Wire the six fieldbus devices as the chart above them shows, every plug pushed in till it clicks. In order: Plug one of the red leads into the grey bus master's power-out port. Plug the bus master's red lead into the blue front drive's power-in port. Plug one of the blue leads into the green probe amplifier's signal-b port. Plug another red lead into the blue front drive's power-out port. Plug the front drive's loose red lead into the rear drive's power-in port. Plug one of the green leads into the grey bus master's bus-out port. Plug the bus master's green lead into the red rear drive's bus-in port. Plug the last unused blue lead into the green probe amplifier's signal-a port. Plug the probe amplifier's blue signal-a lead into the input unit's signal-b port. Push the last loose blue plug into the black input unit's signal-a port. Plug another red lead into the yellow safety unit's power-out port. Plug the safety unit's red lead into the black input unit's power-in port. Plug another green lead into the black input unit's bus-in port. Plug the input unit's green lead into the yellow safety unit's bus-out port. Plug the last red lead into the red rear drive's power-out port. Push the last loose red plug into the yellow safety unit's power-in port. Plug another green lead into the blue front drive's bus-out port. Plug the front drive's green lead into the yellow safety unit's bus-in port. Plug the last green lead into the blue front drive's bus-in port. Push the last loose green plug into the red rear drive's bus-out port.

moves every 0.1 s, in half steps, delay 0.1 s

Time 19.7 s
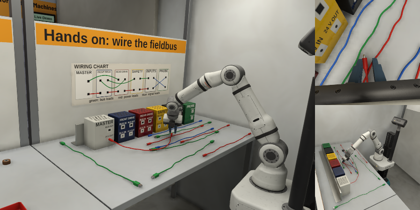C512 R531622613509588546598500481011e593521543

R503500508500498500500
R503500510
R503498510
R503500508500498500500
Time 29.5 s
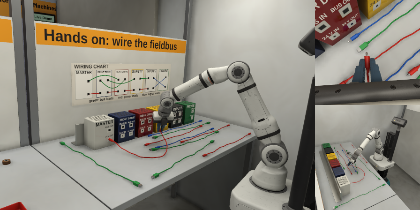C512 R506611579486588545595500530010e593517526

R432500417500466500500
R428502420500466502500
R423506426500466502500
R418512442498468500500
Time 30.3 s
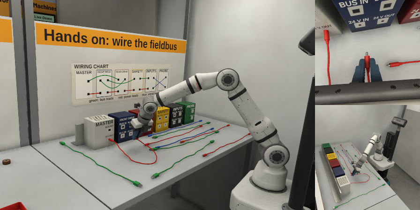C512 R474615556468588534572500569010e576528523

R461510539500492502500
R470504530
R478500522
R489500513
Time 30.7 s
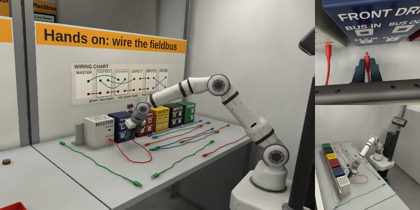C512 R466618563465588532569501572010e571533527

hold
hold
hold
R498500500
R496500504
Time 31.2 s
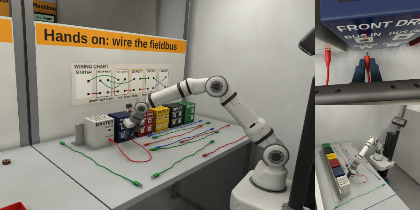C512 R465618564465588532569501572010e570534527

R491500509
R487500513
R485500513
R487498513
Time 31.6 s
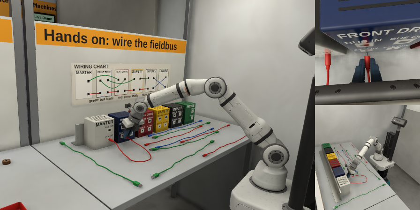C512 R463618566466588532569501572011e568536528

R485500515
R485500513
R487500513
R491500509
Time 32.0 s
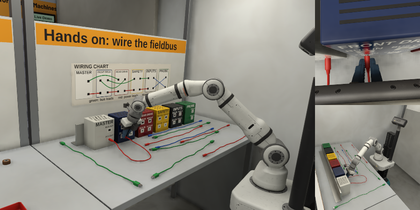C512 R461618568466589532569500572011e567538529

R489500509
R487500511
R487500513
R485500515
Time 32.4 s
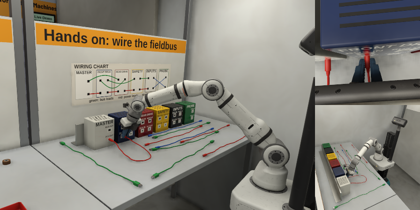C512 R461618568467589531569500572011e566538530

hold
hold
R498502502502500502500
R498500502504498504517
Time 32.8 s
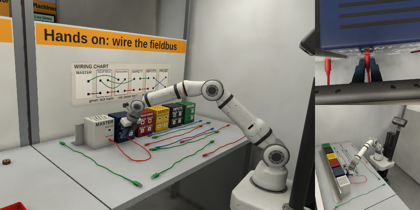C512 R461618568467589531569500572011e567538529

hold
hold
R500500500
hold
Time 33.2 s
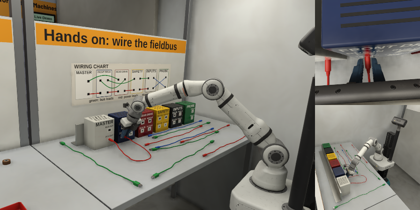C512 R461618568466588532568500573027e567537529

hold
R502496500
R509482493
R521466488500502500500
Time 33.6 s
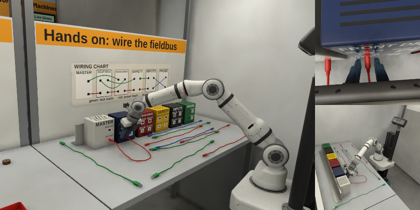C512 R461617568466588532568500573028e568536529

R543456493500506500500
R564456507500510500500
R580468528500516500500
R589484547500522500500
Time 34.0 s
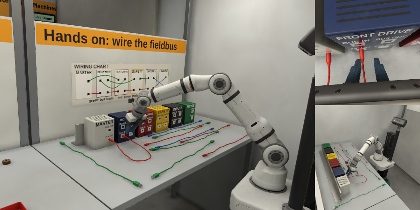C512 R472608568467588534572500569028e579526527

R592496557500524498500
R594500559500526498500
R592502559500528500500
R590502561500530500500
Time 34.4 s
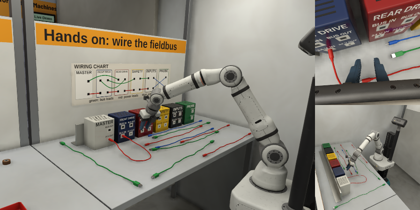C512 R492607580474588540584500554028e590519530

R592502561500530498500
R592504561500532498500
R592504561500534500500
R592504561500534500500
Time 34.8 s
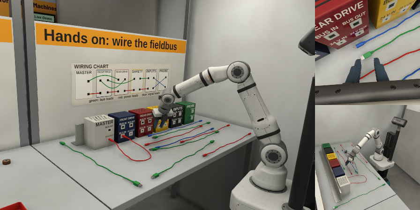C512 R512608594484588545594500533028e598515533

R592502561500534500500
R592502561500534498500
R592502561500534498500
R592504561500536498500
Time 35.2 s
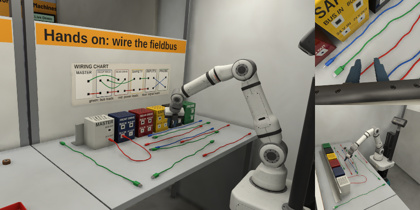C512 R532609607496588547600500508028e604513536

R592502561500536500500
R590502561500534500500
R590502559500534500500
R590504559500534498500
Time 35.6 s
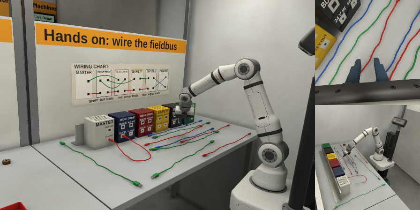C512 R552610621508588546598501481028e609513541

R590502561500532498500
R590502561500530500500
R590504559500530500500
R590504559502530498500
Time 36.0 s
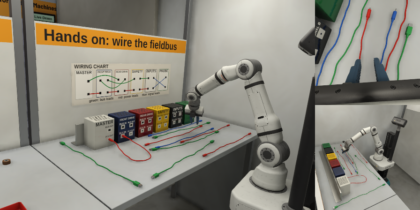C512 R572610634519589542591500458028e613514547

R590506559502528498500
R588510559500526500500
R580514554500522500500
R571520547500518498500
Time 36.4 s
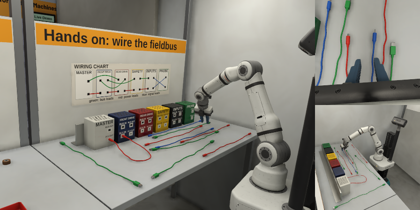C512 R591612647528589537580500440028e616517555

R559524538500514498500
R546530531502512500500
R531532520502508500500
R517530509500506500500
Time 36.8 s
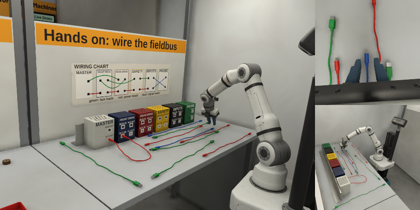C512 R603618655531588535574500432028e618520562

R506518504
R500504502
hold
R500500498
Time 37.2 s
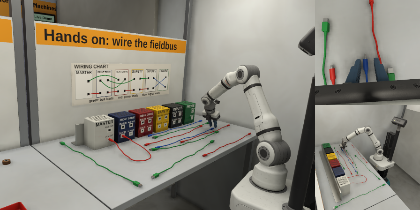C512 R604621656532588534572500431028e618521564

hold
R496500500
R492500501
R492504501
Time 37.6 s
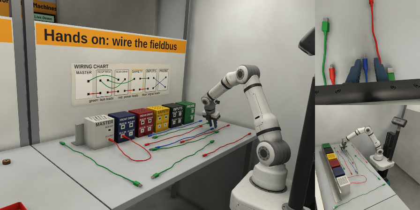C512 R604622656532588534572500431028e617521564

R494506500
R496506500
R498508500
R498510500
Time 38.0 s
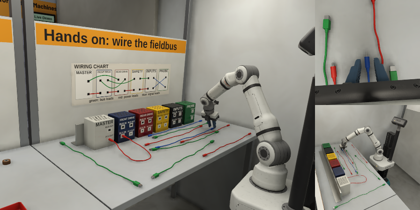C512 R602623656532588534572500431028e616522565

R500510500
R500508500
R500508500
R500506500
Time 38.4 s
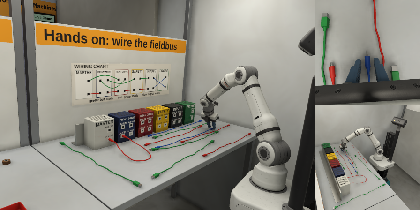C512 R602625656532588534572500431028e616523565

R500506500
R502506500
R500506500
R500500500
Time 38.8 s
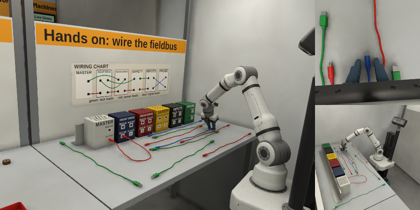C512 R602626656532588534572500431028e616523566

hold
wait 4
R500500500500500500472
hold
hold
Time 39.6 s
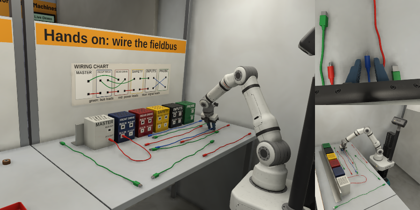C512 R602626656532588534572500431021e616523566

hold
hold
hold
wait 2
R504480500500496500500
